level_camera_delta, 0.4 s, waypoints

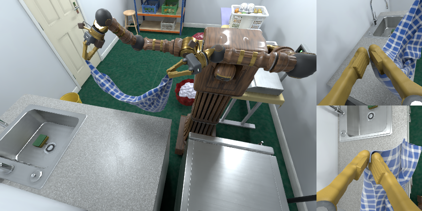R -383 418 643, -62 74 -27, 39 59 70, 1. L 35 404 479, -94 23 -27, -28 0 96, 2. Camera 1796, -3 79 61, 100 4 0

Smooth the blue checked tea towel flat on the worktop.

R471492546522483532499 L507496532499493502501
